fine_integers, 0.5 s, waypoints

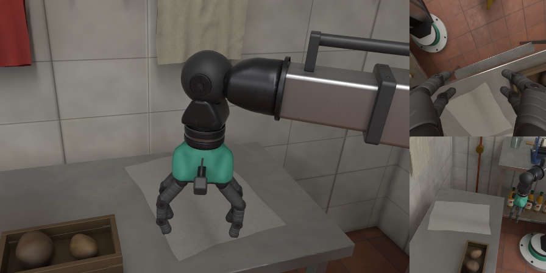R 431 533 942, -1 0 -100, 34 94 0, 93, tips 18 -56 147, 18 52 147, -18 52 147, -18 -52 147. Camera -31 702 1350, 84 -31 -46, -32 -95 5
43102,53350,94151,-5334,-30898,5,9263,1842,-5636,14678,1842,5226,14686,-1842,5226,14685,-1842,-5227,14685

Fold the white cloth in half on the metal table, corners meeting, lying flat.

53649,54141,94152,-11094,-29272,-142,6248,1842,-4063,14675,1842,3723,14682,-1842,3723,14682,-1842,-3723,14682
